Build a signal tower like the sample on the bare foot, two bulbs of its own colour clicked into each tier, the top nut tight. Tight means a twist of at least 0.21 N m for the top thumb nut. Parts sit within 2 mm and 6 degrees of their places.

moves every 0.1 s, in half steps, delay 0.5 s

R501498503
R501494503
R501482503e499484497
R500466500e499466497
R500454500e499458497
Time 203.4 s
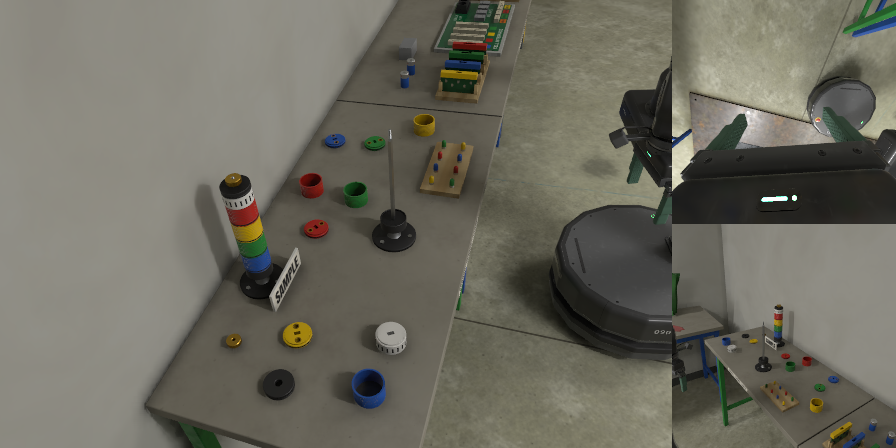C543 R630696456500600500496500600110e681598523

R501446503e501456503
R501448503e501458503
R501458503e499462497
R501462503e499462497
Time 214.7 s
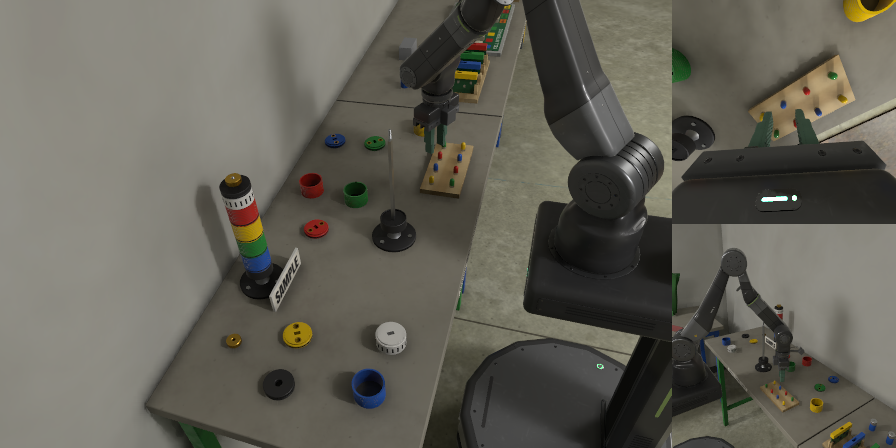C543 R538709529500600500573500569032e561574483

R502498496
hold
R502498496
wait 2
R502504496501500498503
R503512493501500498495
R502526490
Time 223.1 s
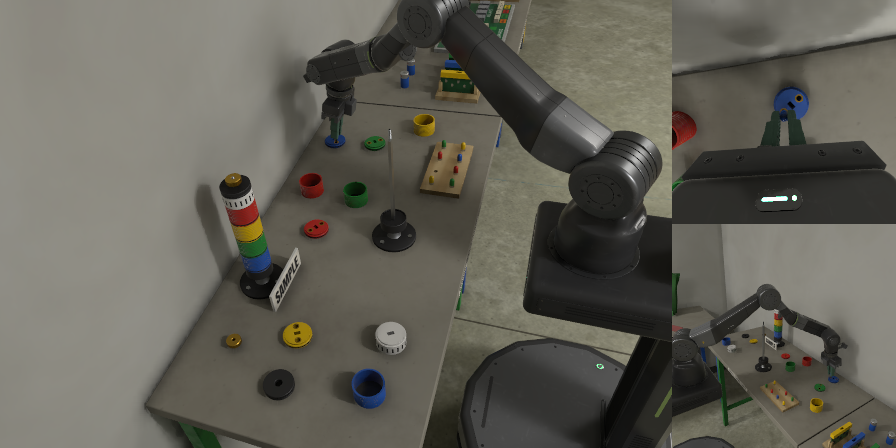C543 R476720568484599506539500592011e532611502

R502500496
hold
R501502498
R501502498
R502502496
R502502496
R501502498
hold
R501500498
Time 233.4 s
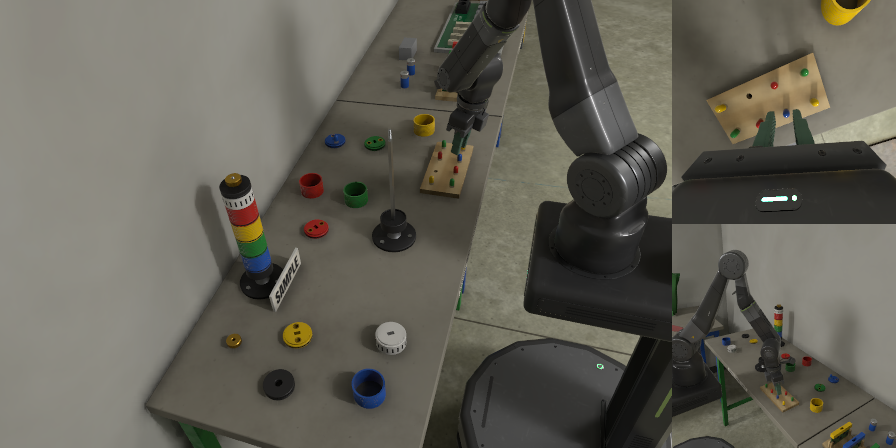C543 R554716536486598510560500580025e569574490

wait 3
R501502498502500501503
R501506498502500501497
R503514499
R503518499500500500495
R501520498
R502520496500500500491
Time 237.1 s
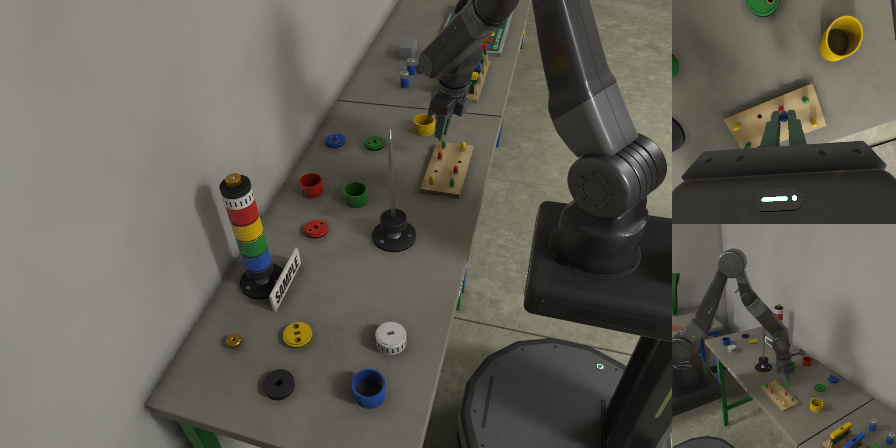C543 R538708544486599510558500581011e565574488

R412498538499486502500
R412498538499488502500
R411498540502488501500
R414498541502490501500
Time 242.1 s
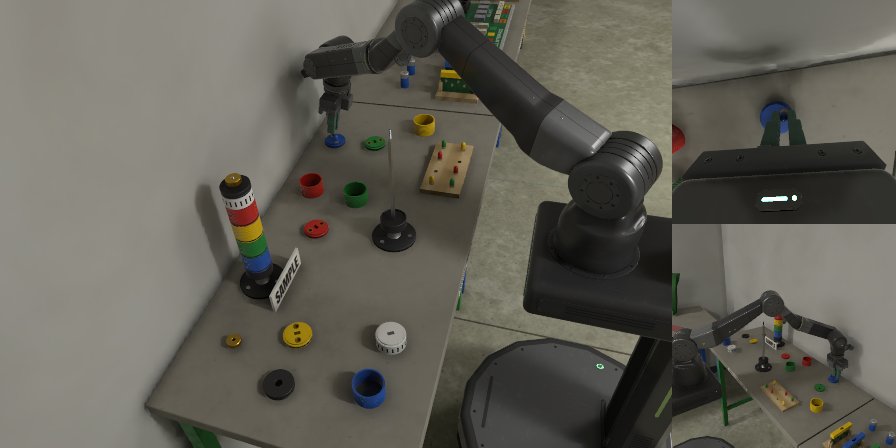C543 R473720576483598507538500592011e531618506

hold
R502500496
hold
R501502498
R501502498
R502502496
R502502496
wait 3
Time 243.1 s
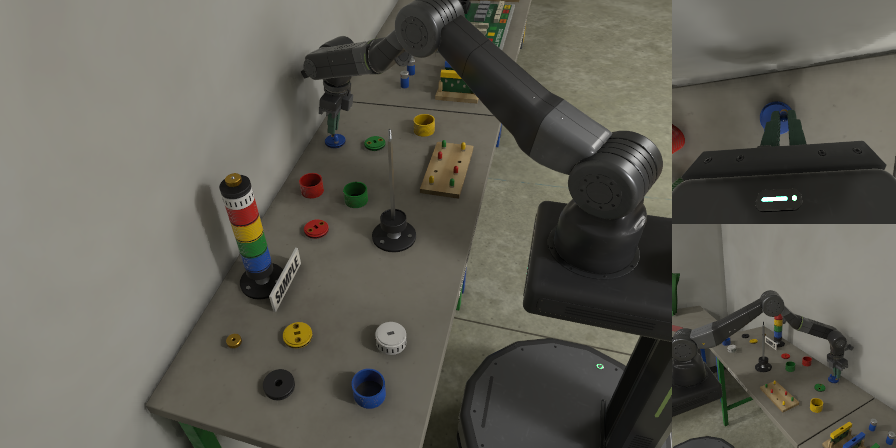C543 R473721576483598507538500592011e531618506

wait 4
R502504496
R501506498
R501508498
R501508498
R499510497
R499510497
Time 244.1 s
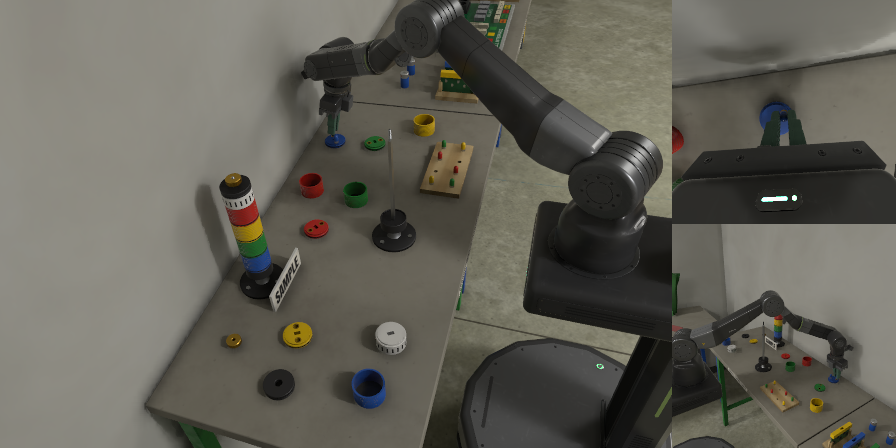C543 R473721576483598507538500592011e531618506

R501510498
R501510498
hold
hold
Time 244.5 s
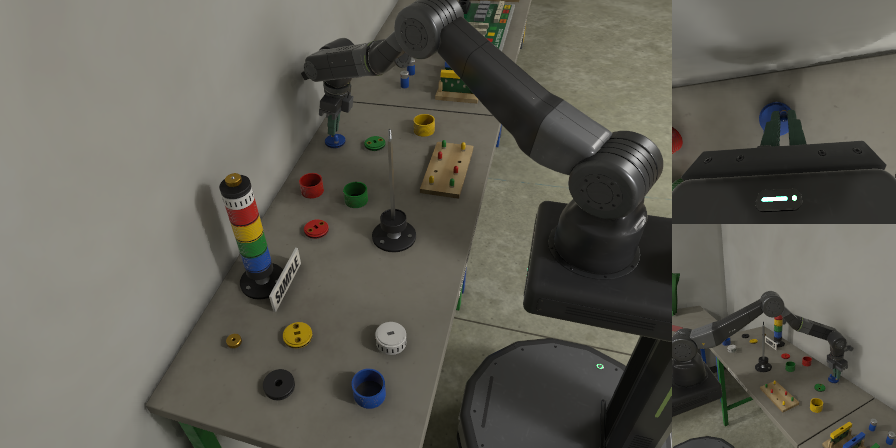C543 R473722576483598507538500592011e531619506

hold
hold
hold
hold
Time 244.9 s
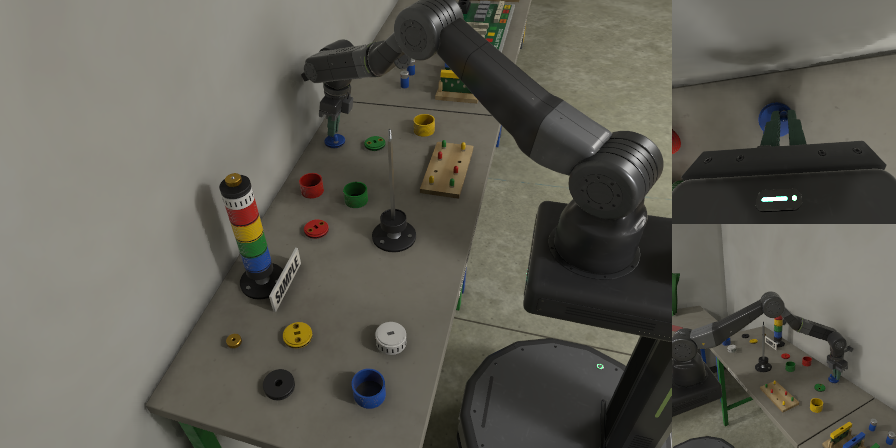C543 R473723576483598507538500592011e530620507

hold
hold
R502506496
R502500496
R502498496
R502494496
R502492496
R503492497
R503494499
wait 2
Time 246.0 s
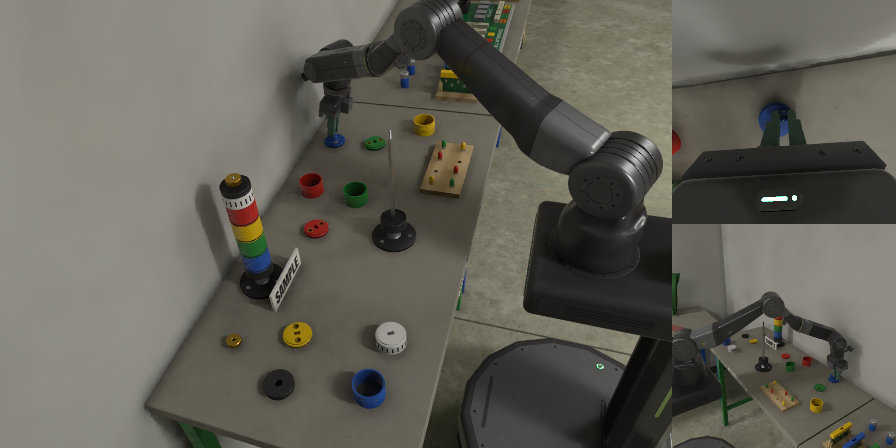C543 R473723576483598507538500592011e531619506

hold
hold
hold
R501500498
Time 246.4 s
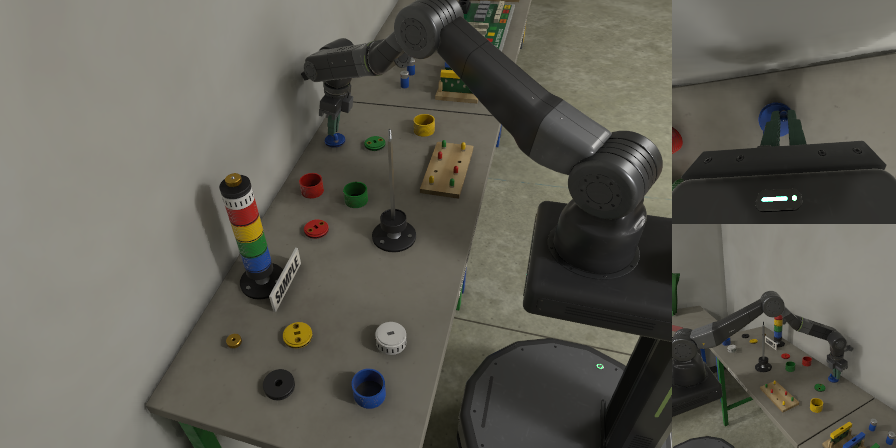C543 R473722576483598507538500592011e531619506

R501502498
R501502498500500500514
R503500497500500500508
hold
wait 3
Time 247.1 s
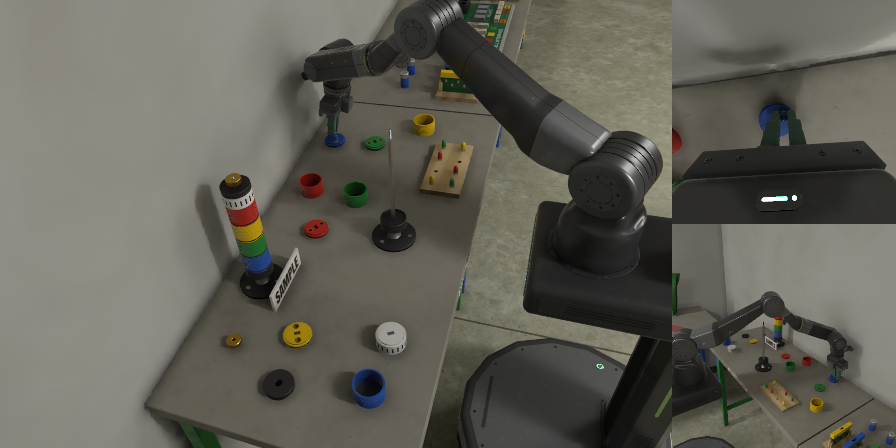C543 R473723576483598507538500592011e531619506

hold
hold
R501486498
R503470497
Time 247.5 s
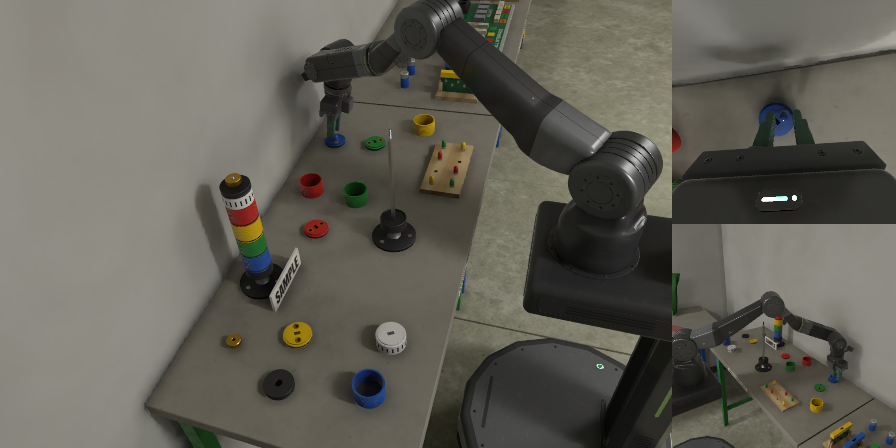C543 R473723576484598507538500592019e531619506

R515452491502500501504
R531444485
R556454476
R576474470500502500500
R585488469500508500500
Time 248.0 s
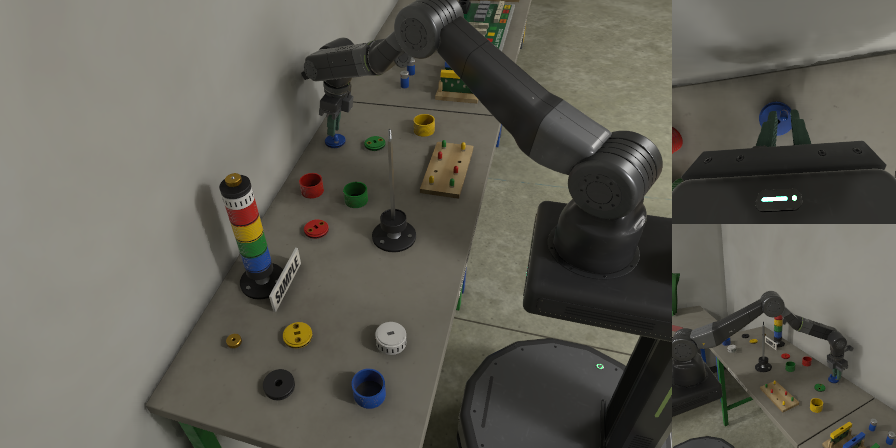C543 R473720576484598507538500592019e531617506

R589494471498514499500
R590498469498518499500
R592500468501520498500
R593498466501520498500
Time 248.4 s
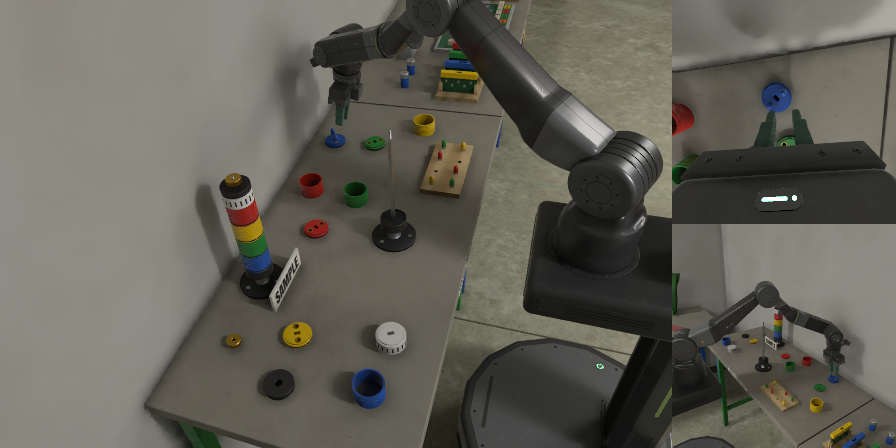C543 R485711572483598508539500592023e539603502

R591496466498522499500
R590496467498522499500
R590498467501518498500
R592500468501514498500
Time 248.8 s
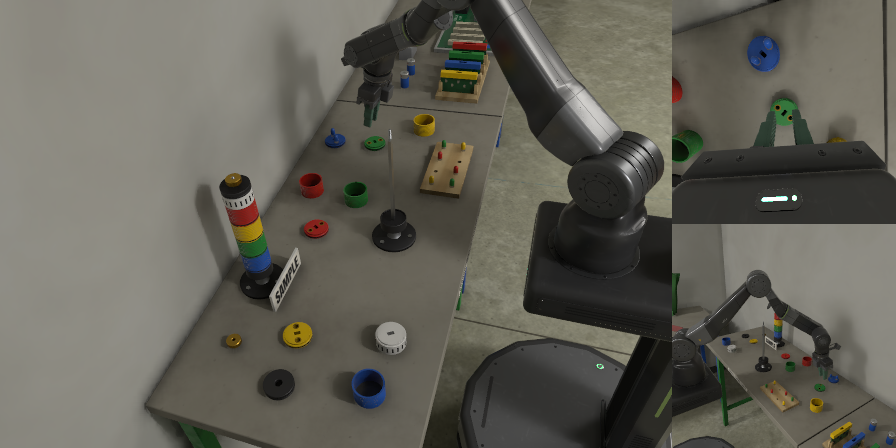C543 R505711565484598509550500586023e548592499

R590502467500510500500
R583512470
R569520476
R547522483
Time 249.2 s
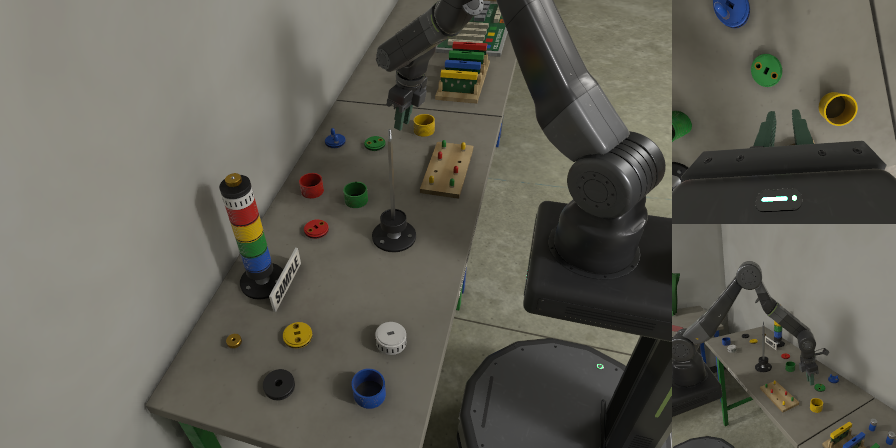C543 R525710558486598511563500577023e558583495

R527516488
R514508493
hold
hold
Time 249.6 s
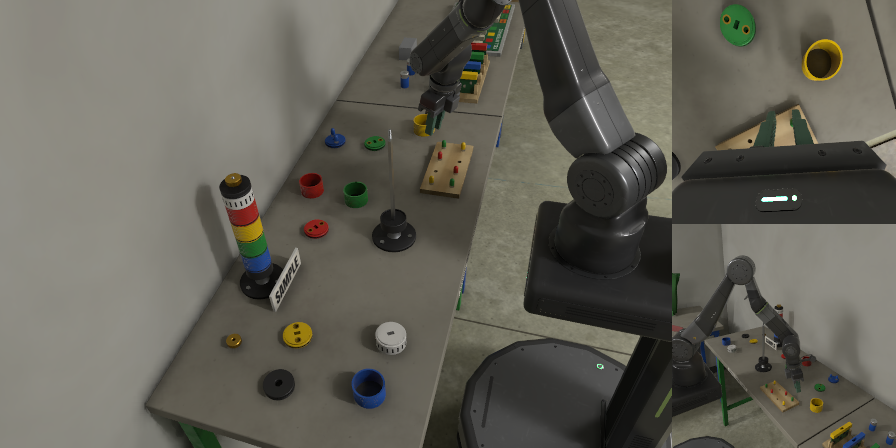C543 R543713552486598512567500575023e565579495

hold
hold
hold
hold
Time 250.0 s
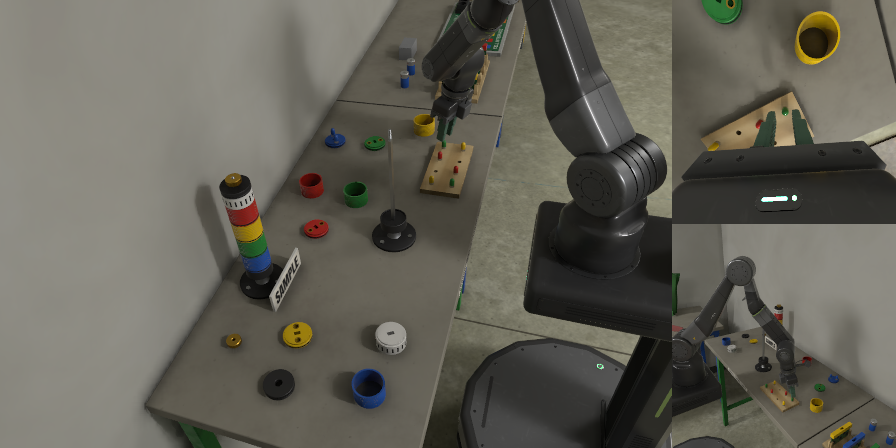C543 R546716551487598512567500575023e566579496

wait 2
R501504498
R501508498500500500503
R501514498498500499500
R503518497
R503520497
R503520499500500500496
R501516498
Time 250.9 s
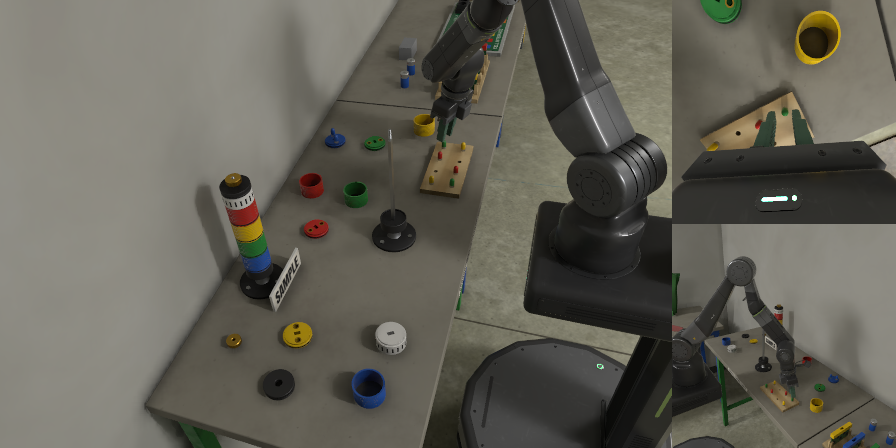C543 R546717551487598512567500575023e566580497

R501510498
hold
hold
R501498498500500500481
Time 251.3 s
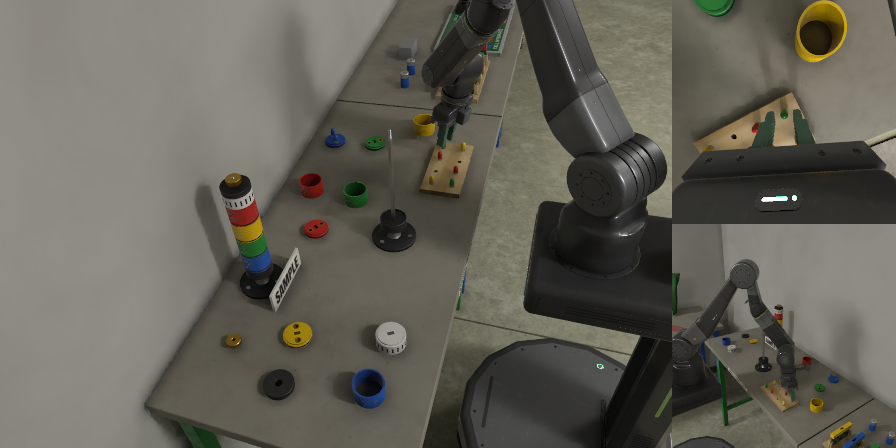C543 R547721551487599511566500575026e564583500

hold
hold
hold
hold
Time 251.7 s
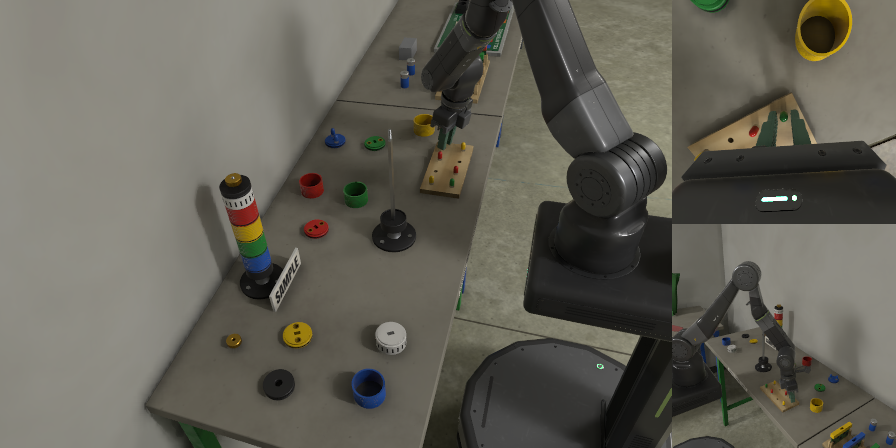C543 R547723551487599511567500575011e564584501

hold
R501494498
R501490498
R501484498
R501478498
R501468498
R494458498
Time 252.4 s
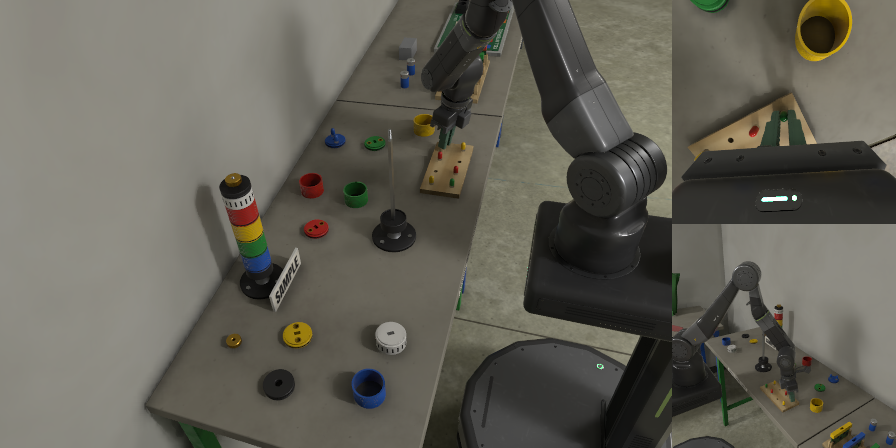C543 R547723552487599511567500575011e564584501

R472448505
R447446512
R426464516
R415484515
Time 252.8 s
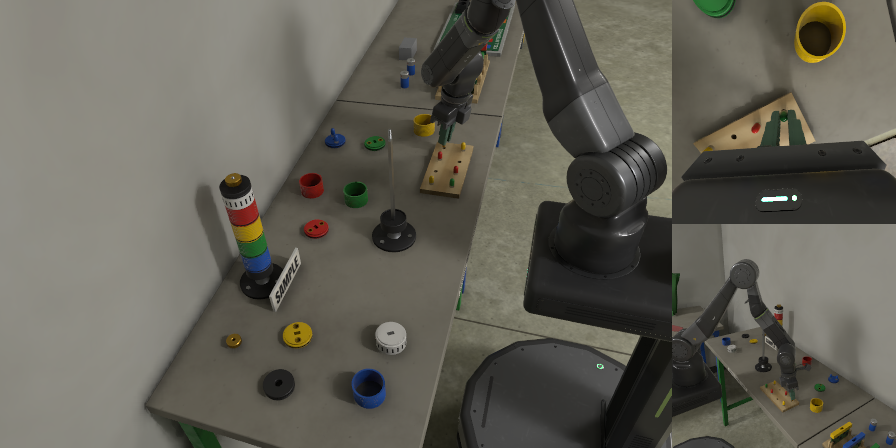C543 R547718552487599511566500575011e566581498

R411492518
R412492521
R415496520
R415500520
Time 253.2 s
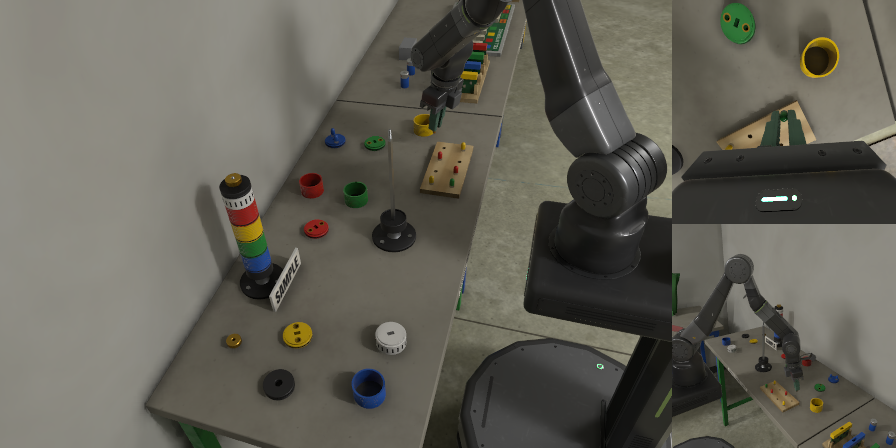C543 R536708554487599511567500575011e564578493

R418508519
R425520517
R443526515
R463528510
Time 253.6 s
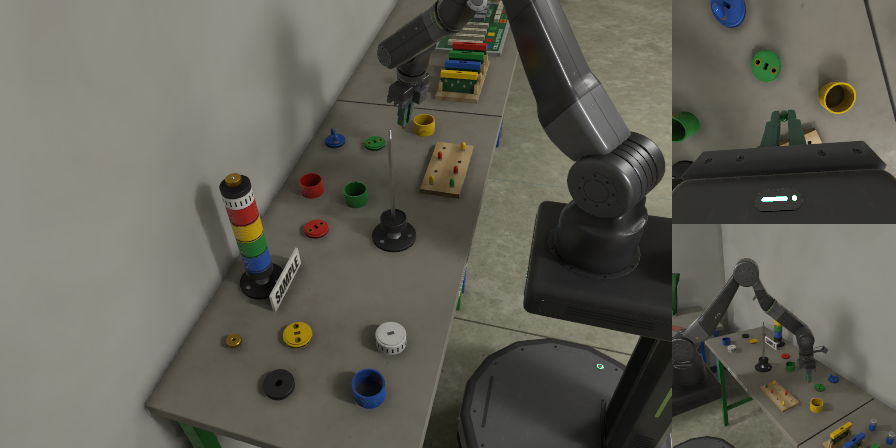C543 R516707559488599511567500575011e554584494

R483528504
R498526499
R503522497
R503520497
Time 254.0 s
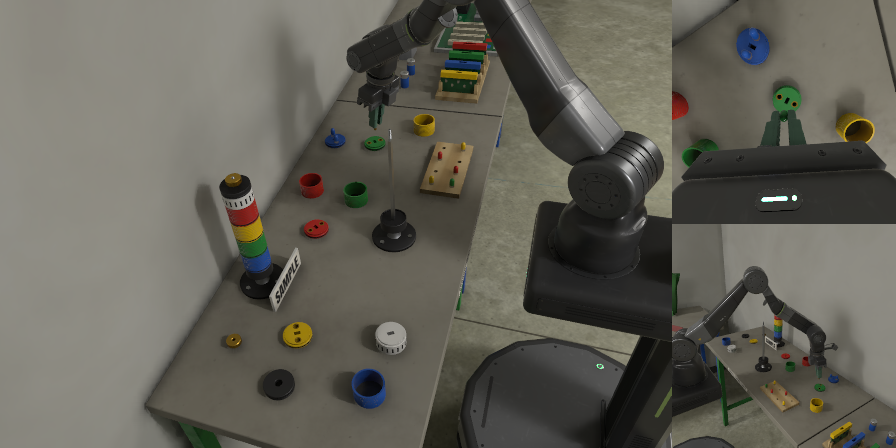C543 R500711563488599510567500575011e545593497

R501514498
R501508498
hold
hold
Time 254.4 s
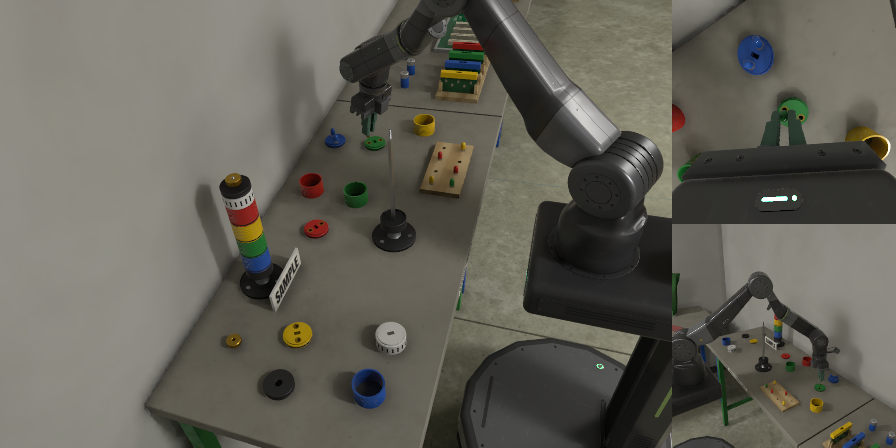C543 R498717564487599511567500575011e542597499

hold
hold
hold
hold
